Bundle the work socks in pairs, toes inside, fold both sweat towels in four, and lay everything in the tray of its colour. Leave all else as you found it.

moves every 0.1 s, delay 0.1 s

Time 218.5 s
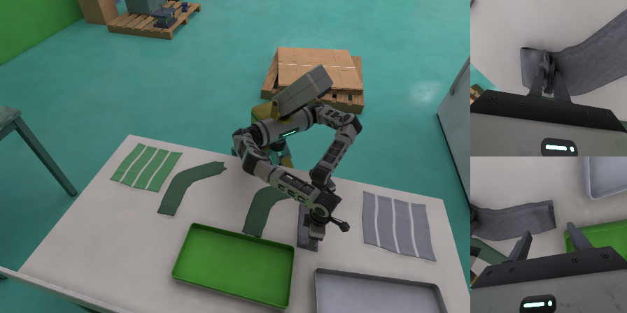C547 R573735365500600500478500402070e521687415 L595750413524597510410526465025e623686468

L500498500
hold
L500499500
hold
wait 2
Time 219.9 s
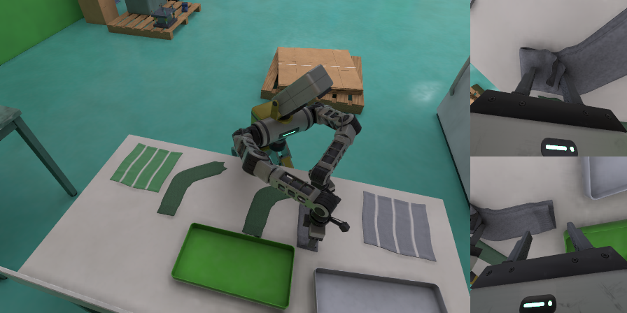C547 R573735365500600500478500402070e521687415 L595750413524597509410526465050e622687467

R526499539498519502500 L518465518499500502500
R529499542498521502500 L531475529498500505500
R531500545498523501500 L540484536498500506500e553479537
R531500545499523501500 L541490538498500506500e552486541
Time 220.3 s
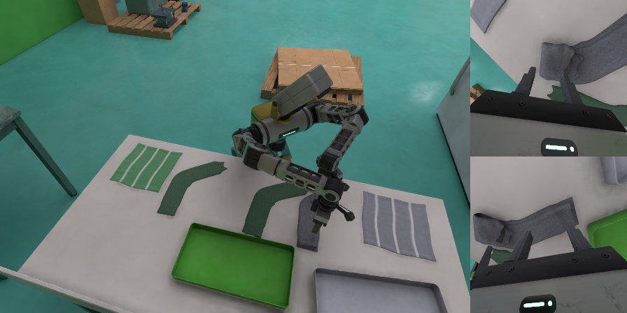C547 R584735381497600497453496412067e523681419 L602737420521598507409522464050e632678476

R530500545499523501500e523485517 L542494538499500506500e551493543
R531500545498523502497 L543495538499500506500e548499545
R531499545498523502500 L542495538499500505500e545504547
R529500543499522501500 L543495538499500505500e541509549
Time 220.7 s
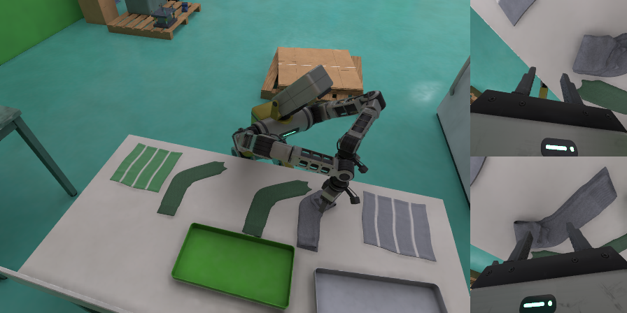C547 R597734401494600496426493433064e532675426 L620733437512599504408512464050e654674495

R525500537499520501500 L543494538499500505500e537513552
R520500530499516501500 L541494537498500505500e531516551
R512500517499509500500 L536496533499500505500e524517545
L529497526500500504500
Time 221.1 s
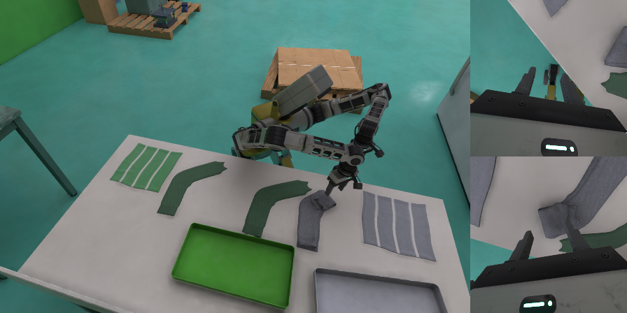C547 R608734418490599496410489458064e543672434 L638730454504600501407504464050e670680518

R500500500501500500500 L516498514
L505499504500500500500
hold
hold
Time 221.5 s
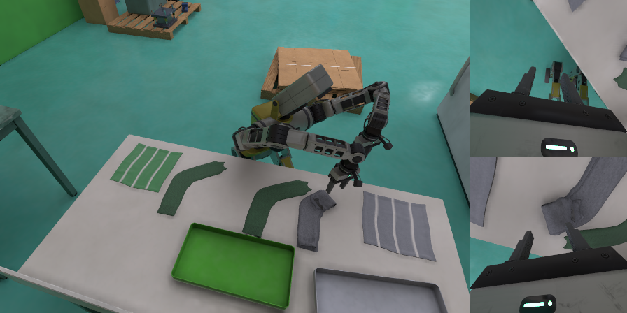C547 R609734419490599496409490460064e544672435 L646729461500600500407500464050e674684527

R500516501500499500500
R499531501500498500500
R498537501500498500500
R499535501
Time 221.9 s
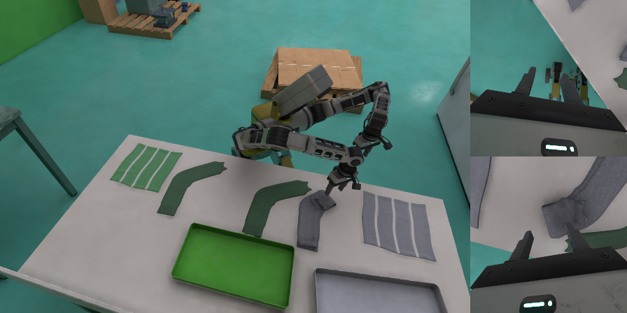C547 R608741419490599496409490459064e544673433 L646729461500600500407500464050e674684527

R500528501500499500500
R500520500500499500484
R496510499
R493504498500500500482
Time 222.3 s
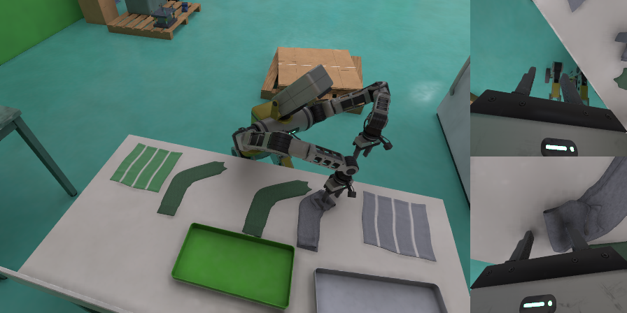C547 R608753419491599496410490457050e545677431 L646729461500600500407500464050e674684527

R491504496
R491504496500500500490 L501501500
R490504496500500500490
R491505496501500500490
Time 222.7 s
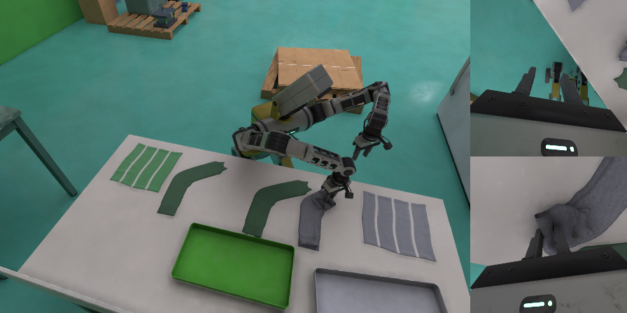C547 R605753418491599495410489458022e542676430 L646729461500600500407500464050e674684527

R490505496501500500490
R491505496501500500493
R494504497501500501494
hold
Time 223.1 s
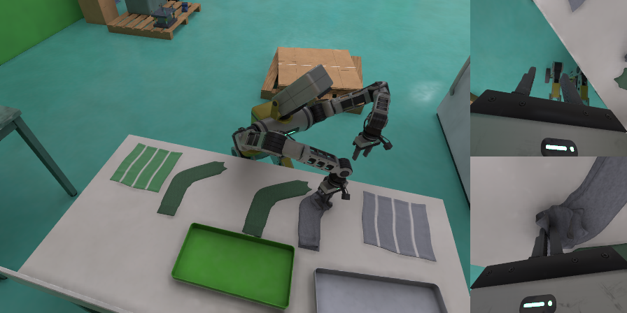C547 R602753416491600495410490458007e539675429 L646730462500600500407500464050e674684527

hold
R498504500500500500500
hold
hold
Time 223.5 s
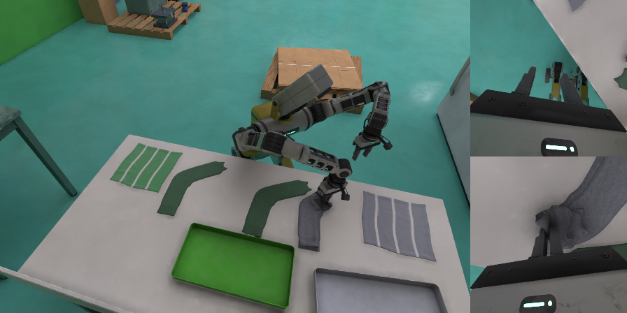C547 R601753416491599495410490458007e539675429 L646730462500600500407500464050e674684527

hold
R495494495502493498500
R491484491503487496500
R489477487503484494500
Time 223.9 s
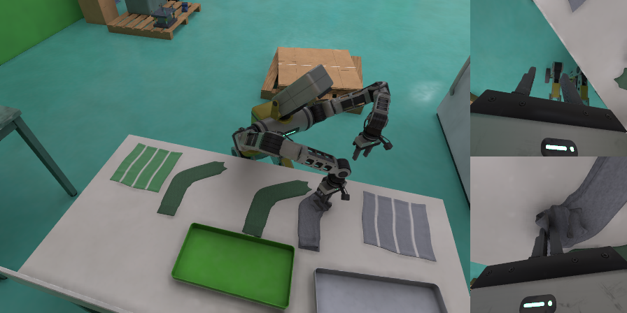C547 R600751415493600497413492451007e537675428 L646730461500600500407500464050e674684527

R488476486504483494500
R486480483505483494500
R485485480505484495500e477505491
R484490479505484495500
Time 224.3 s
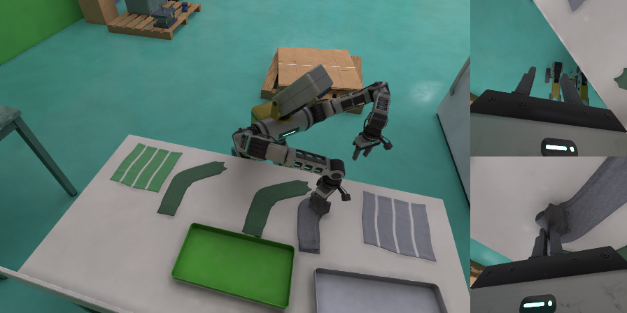C547 R594742408503600502428503431007e525675423 L646729461500600500407500464050e674684527

R483495479505483496500 L500500500
R483502479505483496500
R484507481506483496500
R485512483506483496500
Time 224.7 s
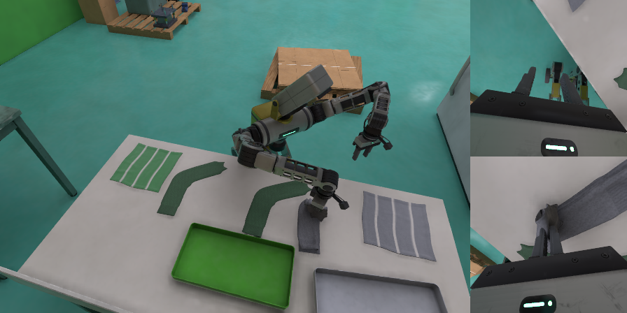C547 R587741399507599512448514416007e517680418 L646729461500600500407500464050e674684527

R487516484506484497500
R490518487506484498500
R492518491506485498518
R496511495
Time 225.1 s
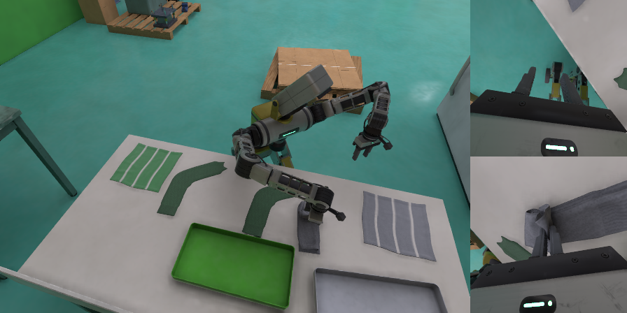C547 R582748392507597523471524407007e514689413 L646729461500600500407500464050e674684527

R499502498501497499540
R500498500500499500500
hold
R500499500
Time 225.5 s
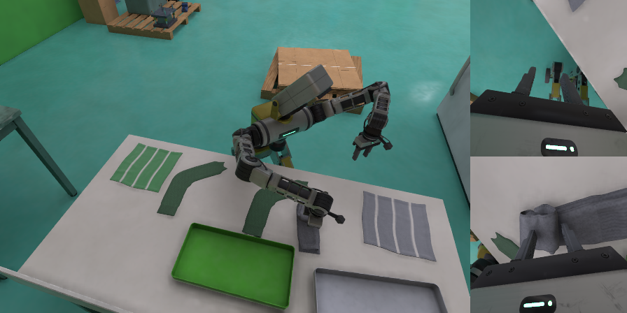C547 R581749391507596526476526407050e515692412 L646729461500600500407500464050e674684527

hold
hold
hold
R499487495
R496474489499500500507
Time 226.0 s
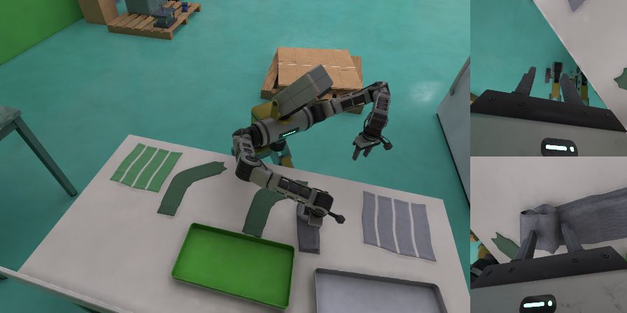C547 R581749391507597525476526407050e515692412 L646729461500600500407500464050e674684527

R491473476496499501500
R486479463494498502508
R484487456492497502500
R483495456491497502505
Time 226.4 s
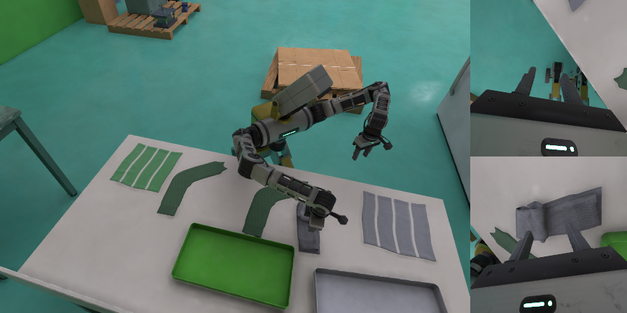C547 R578738381505598521477521405065e518690413 L646729461500600500407500464050e674684527

R485499461491497502500
R488500469493497502500
R493500482
hold
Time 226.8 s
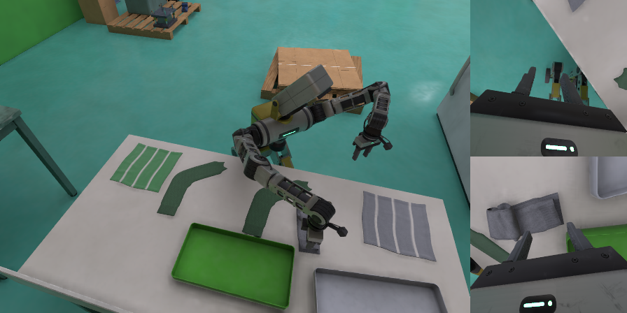C547 R572736364502600509481509402070e523692413 L646729461500600500407500464050e674684527

hold
hold
R504513493
R508527488499499500500
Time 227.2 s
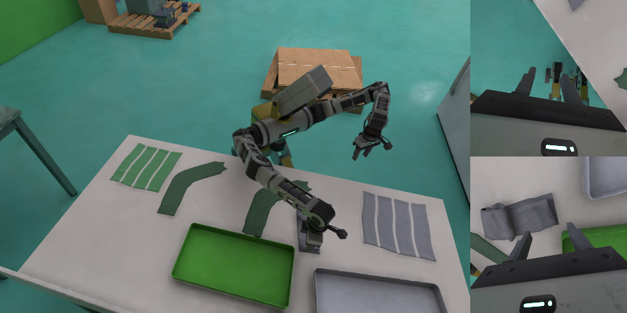C547 R571737363502600508481508402070e524693413 L646729461500600500407500464050e674684527

R508535488
R506533491500499500500
R504527495
R502519499500499500483
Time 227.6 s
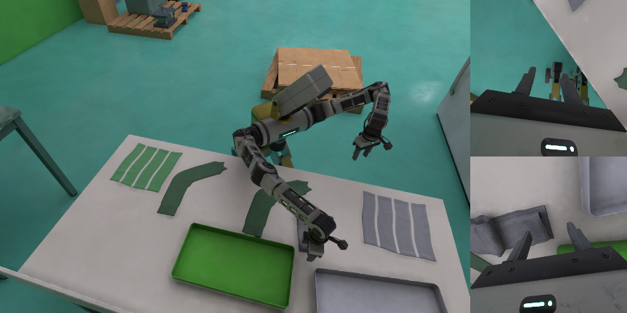C547 R574750358501600508482508402070e531701412 L646729461500600500407500464050e674684527

R500510504
R501505508500500500467
R502504512e489492499
R502504511501500500482e491492501
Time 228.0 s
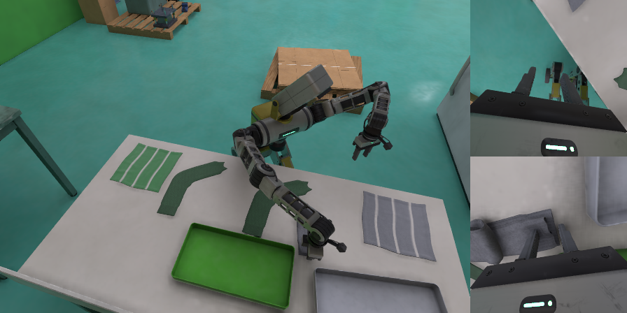C547 R575754359502600507483507402035e528702411 L646729461500600500407500464050e674684527

R502504511
R501505510500500500491
R502505511500500501491
R501505510501500501492
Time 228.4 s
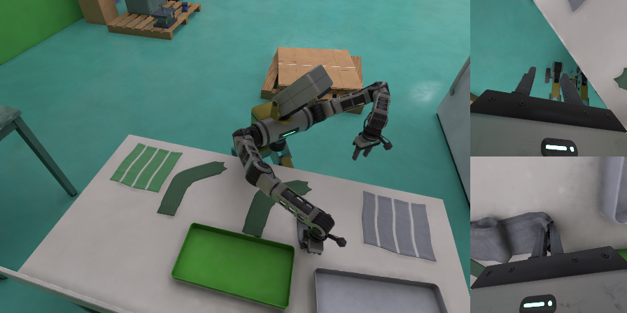C547 R576754364502600507483507402008e524698411 L646729462500600500407500464050e674685527

hold
R500504502
hold
hold
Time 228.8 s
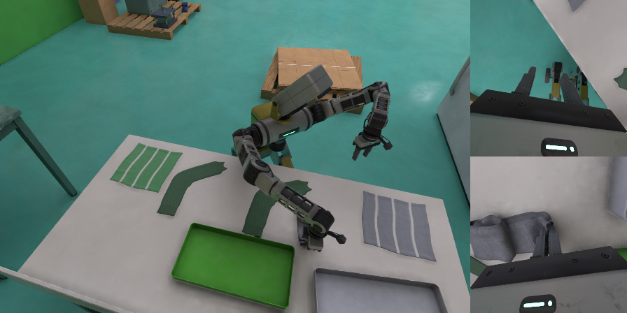C547 R576754366502600508483508402004e523697411 L646729461500600500407500464050e674685527

hold
R501494505498500501500
R502483511496500501500
R504472517494500501500
R506467522493500501500
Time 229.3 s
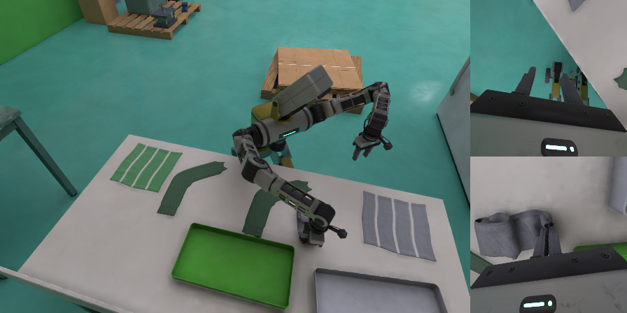C547 R577749369501600503483504402004e521694412 L646730461500600500407500464050e674685527

R508470528493500502500
R509477534492500502500
R511488538492500502500
R511498539492500502500
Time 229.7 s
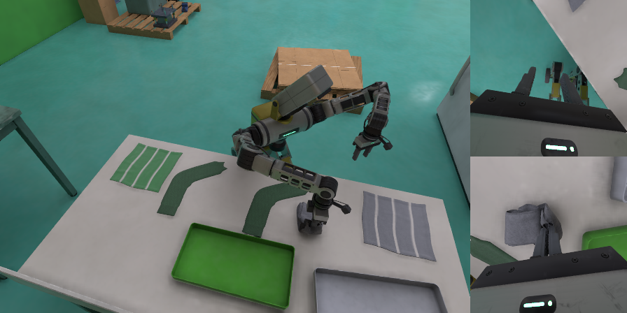C547 R580737383498600491483491402004e516683417 L646729461500600500407500464050e674685527

R510509536492500501500e501483512
R508517531491500501500e504486510
R506519523493500501500
R504518515495500501521
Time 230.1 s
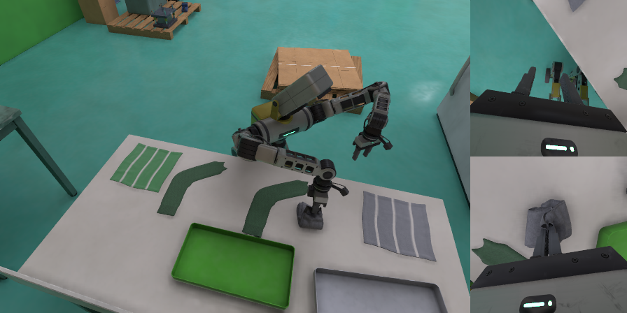C547 R584742398496598478483478404004e516675422 L646729461500600500407500464050e674684527

R502510507497500501500
R501502502499500501528
R500498500500500500500
R500498500
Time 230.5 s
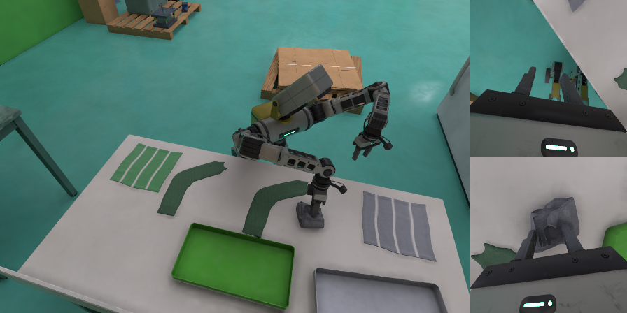C547 R585745400495597475483474405050e518674423 L646729461500600500407500464050e674684527

hold
hold
hold
R492487498 L484501494
R482476496 L467502488500501501500
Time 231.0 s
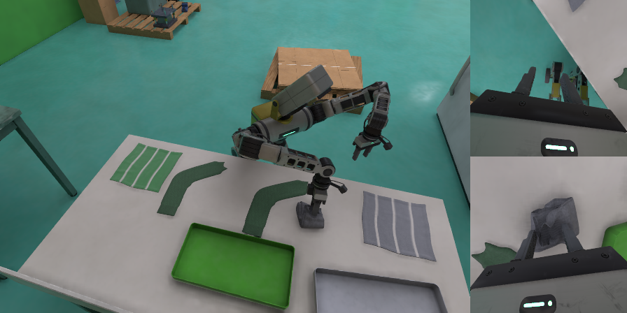C547 R585745400496597475483474405050e518674423 L646729461500600500407500464050e674684527

R467479492504502499500 L456503484500503501500e485484472
R456488487507504498500 L451505482499503501500e481483468
R450495483508505498500 L448504481499503501500e478485465
R449498483508504498500 L448504481500503502500e475488464
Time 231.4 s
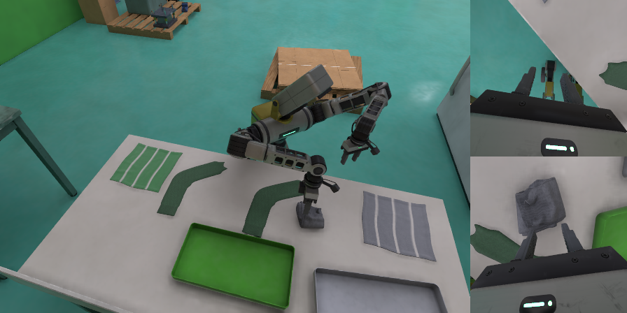C547 R572737396496598480480479404050e504674423 L629731454499600499406499467050e668678515

R449498482507504498500e456523498 L449504480500503502500e472489465
R449498481506504499500 L448504481499503502500e470491465
R449499482506504499500 L448504481499503502500e469494467
R450498482506504499500 L451504482499503502500e467497468
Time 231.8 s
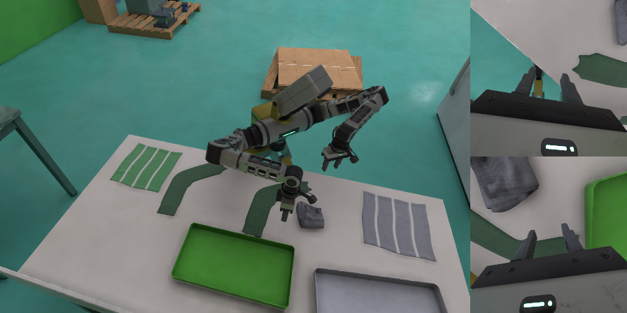C547 R549736388499600491474491404050e484682423 L606733446497600499404497471050e656673499

R450498482507504498500 L457504484499503501500e470499474
R452498483507503499500 L466503487499502501500e475499480
R458498485505503499500 L480501493
R467498488504503499500 L494500498
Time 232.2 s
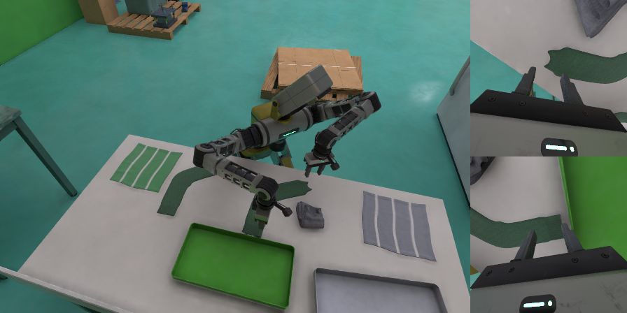C547 R527735380501600501468502405050e472689426 L587734438496600499403496475050e643672487

R481499494
R494500498
hold
hold
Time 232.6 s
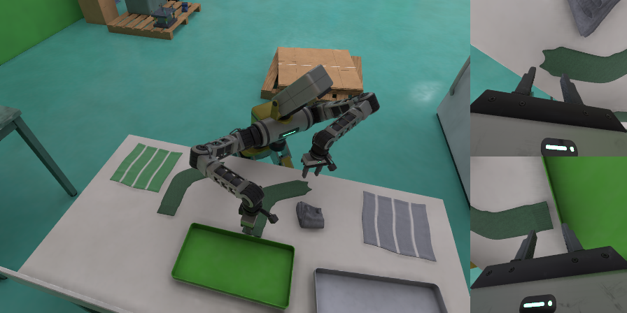C547 R518735377502600505466506406050e469692426 L585734438495600498403495475050e642672486

hold
R503506504500500500475
R504514508 L500503500
R502522506e494512499 L500516500
R501528502e494517497 L501530500
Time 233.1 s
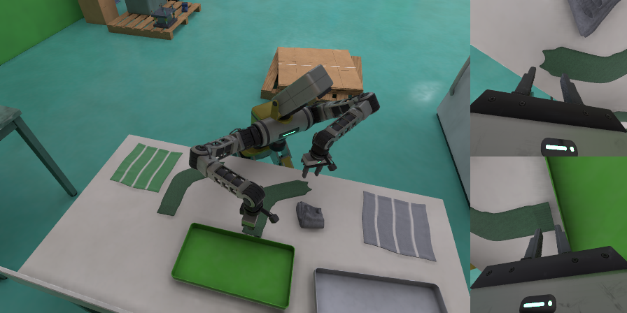C547 R519738378502600505466505406025e468693427 L585735438495600498403495475050e642672486

R500531500e495517497 L502537499500501500500
R500530500e496518496 L501537500
R500524500 L500530500
R500517500500500500494 L499520500500500500488
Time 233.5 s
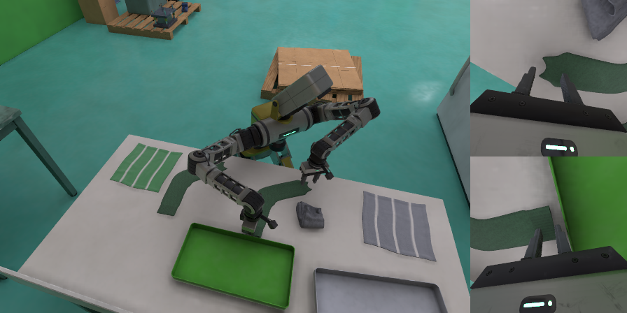C547 R519750379502600505466505406025e466701425 L586750438495600499403495476050e643677483

R501509502 L497510500
R501503503500500500490 L495503499500500500487
R501503503500500500491 L492503498
R500504503500500500497 L493503498500500500490
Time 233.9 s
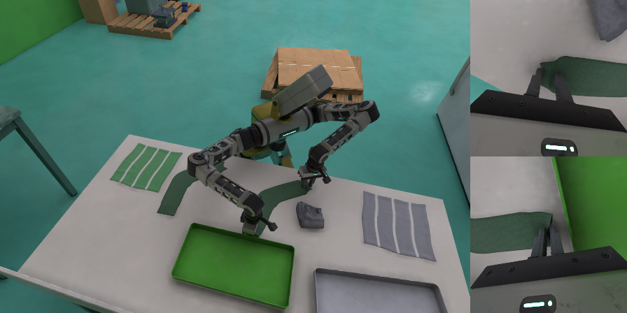C547 R520754380502600505466505406008e465702425 L585754438495600498403495476025e642679480

R501503504500500500497 L493503499500500500490
R501504503501500501495 L493503499501500500493
R500504503 L493503498501500500493
R500504504 L493503498501500500493
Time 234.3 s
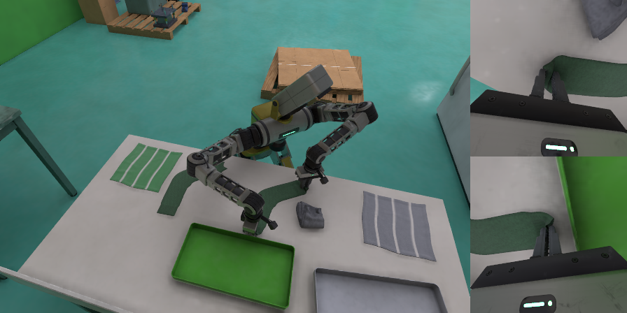C547 R520754381502600504466505406004e465703425 L582754437495600498403494476015e640679479

R500503503 L495502499500500500494
hold
hold
R500503500500500500500 L501502500501500499500
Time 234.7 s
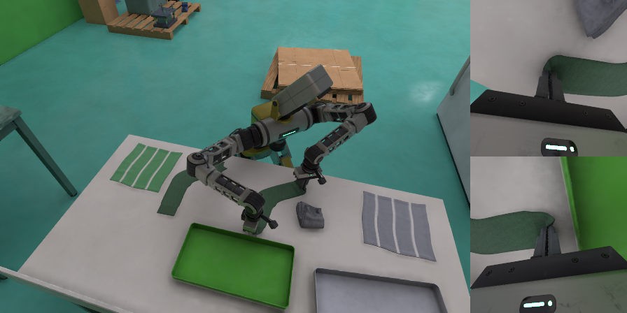C547 R520754382502600505466505406002e464703426 L580754436494600498403494476004e639679478

hold
L500502500501500500495
L500502500500500500500
hold
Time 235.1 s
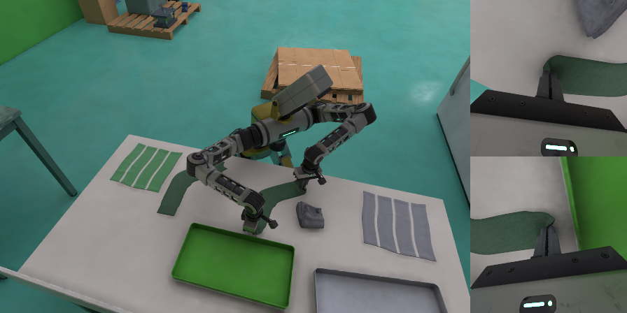C547 R520754382502600505466505406002e464703426 L580754436495600499403494476002e639679478

hold
R500491500 L501490500
R500478500 L501477500e499490508
R500464500 L500464500e498485511
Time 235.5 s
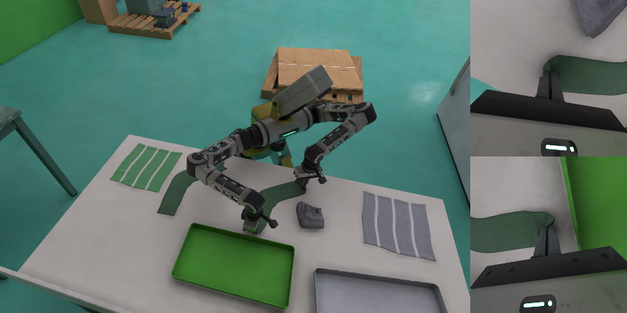C547 R520751382502600505466505406002e464702426 L580751436495600498403495476002e639679478

R500456500 L499457501e498485511
R500453500 L500453500e497486511
R500452500 L500451500e495487510
R500452500 L500451500e493487509
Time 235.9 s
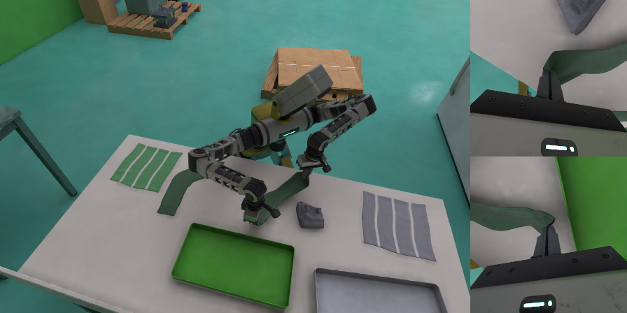C547 R520732382502600505466505406002e467696426 L580732436495600498403494476002e638673483

R500453500 L500453500e491487508
R500458500 L500459500e490490507
R500466500 L500467500e491492505
R500481500 L500481500
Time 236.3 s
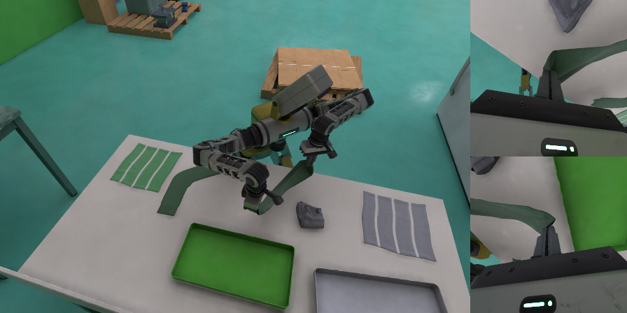C547 R520713382502600505466505406002e472688426 L580713436495600498403494476002e634667487

L500494500
hold
hold
R500500500
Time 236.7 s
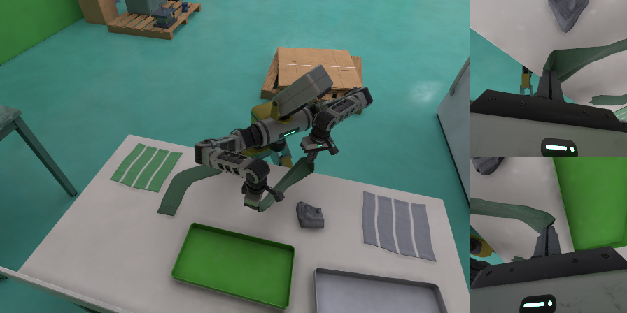C547 R520710382502600505466505406002e474686426 L580709436495600498403495476002e633666488

hold
hold
hold
B500500501
B500500505
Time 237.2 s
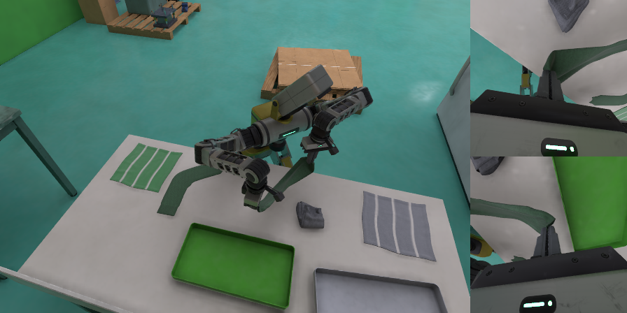C547 R520710382502600505466505406002e474686426 L580709436495600498403495476002e633666488

B500500510
B500500513
B500500513
B500500512
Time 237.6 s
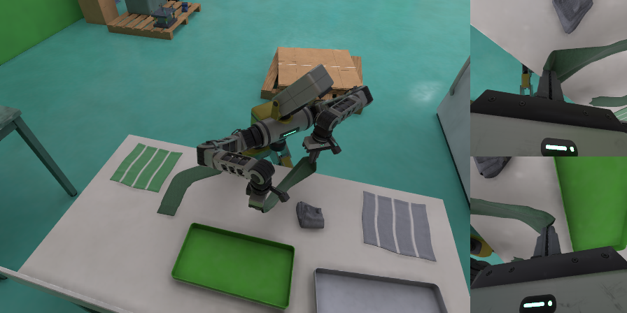C547 R524710381502600505469505405002e477686424 L582709437495600498404495473002e634666490

B500500509
B500500505
hold
hold
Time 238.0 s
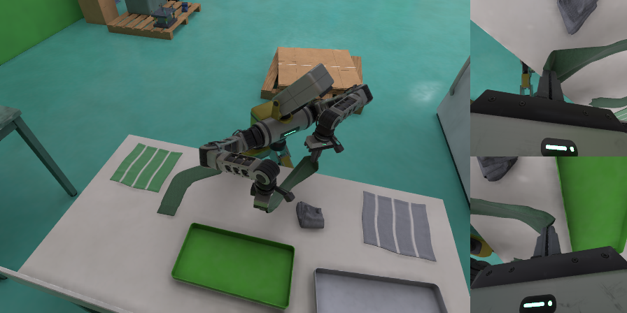C547 R528709381501600505471505404002e479686422 L584709438495600498405495471002e635666492

B500500498
B500500488
B500500482
hold
hold
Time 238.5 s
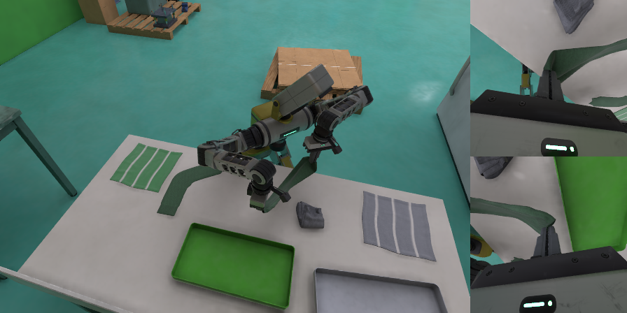C547 R523710381502600505468505405002e476686425 L582709437495600498404495473002e634666490

hold
hold
hold
hold
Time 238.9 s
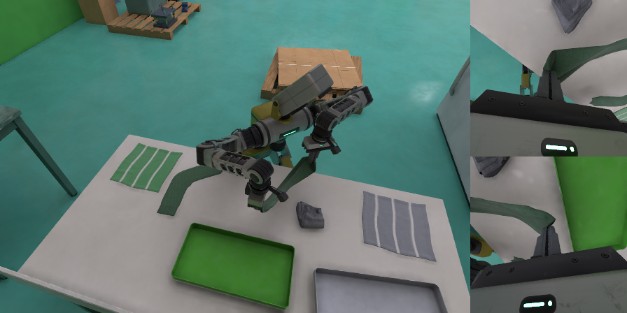C547 R523710381502600505468505405002e476686425 L582709437495600498404495474002e634666489

hold
hold
hold
hold
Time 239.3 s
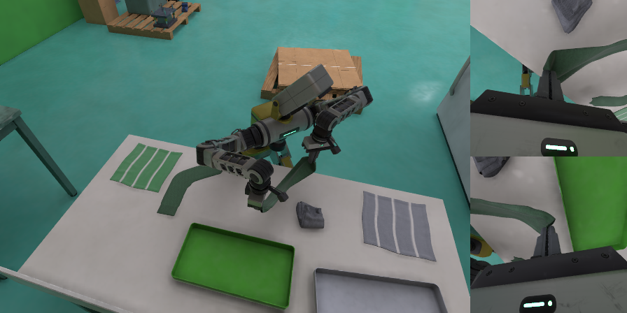C547 R523710381502600505468505405002e476686425 L582709437495600498404495474002e634666489

hold
hold
hold
hold
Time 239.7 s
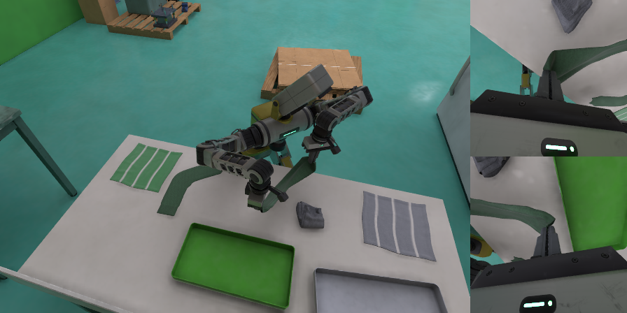C547 R523710381502600505468505405002e476686425 L582709437495600498404495474002e634666489

hold
hold
hold
hold
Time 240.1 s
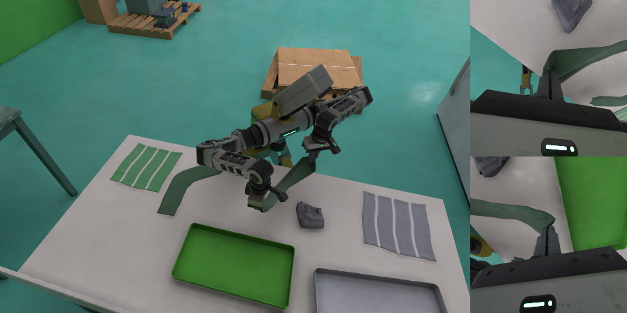C547 R523710381502600505468505405002e476686425 L582709437495600498404495474002e634666489

hold
hold
B499500501
B496500507
